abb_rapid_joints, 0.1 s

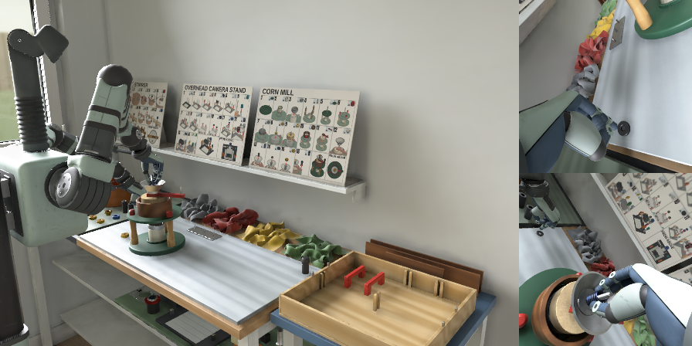R joints 153 -10 53 109 36 -9 17, 448 75 250, 0 0 -100, 98 22 0, 10, tips 13 27 104, 20 51 105, 5 48 105, -8 36 47. L joints 109 53 35 77 13 -26 -93, 562 348 48, 0 0 -100, -71 70 0, 0, tips 18 -36 68, 15 -37 103, 5 -36 63, -9 -34 55. Torso joints 785. Base. Camera -375 -1211 657, 70 66 -25, 68 -73 -1
T_ROB_R: MoveAbsJ [152.6,-9.8,52.5,108.8,36.1,-9.0,16.6], vmax, fine, tool0;
T_ROB_R: g_MoveTo 9.8;
T_ROB_R: Set_thumb [13.4,27.0,104.2];
T_ROB_R: Set_index [20.1,51.1,105.4];
T_ROB_R: Set_middle [4.9,47.8,104.6];
T_ROB_R: Set_ring [-8.4,35.9,47.2];
T_ROB_L: MoveAbsJ [109.0,52.6,34.7,77.4,13.3,-26.4,-93.2], vmax, fine, tool0;
T_ROB_L: g_MoveTo 0.0;
T_ROB_L: Set_thumb [17.5,-36.5,67.7];
T_ROB_L: Set_index [15.3,-36.9,103.4];
T_ROB_L: Set_middle [4.8,-36.2,62.8];
T_ROB_L: Set_ring [-8.6,-33.8,55.5];
Set_torso [784.9];
Set_base [0.0,0.0,0.0];

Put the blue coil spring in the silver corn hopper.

T_ROB_R: MoveAbsJ [152.4,-10.0,52.5,108.9,36.1,-8.7,16.7], vmax, fine, tool0;
T_ROB_R: g_MoveTo 0.0;
T_ROB_R: Set_thumb [15.9,40.1,100.1];
T_ROB_R: Set_index [18.9,43.2,102.8];
T_ROB_R: Set_middle [5.2,43.5,102.5];
T_ROB_R: Set_ring [-8.4,35.5,47.1];
T_ROB_L: Set_thumb [18.0,-38.0,67.7];
T_ROB_L: Set_index [14.8,-38.9,103.8];
T_ROB_L: Set_middle [4.8,-36.2,62.7];
T_ROB_L: Set_ring [-8.6,-33.8,55.4];
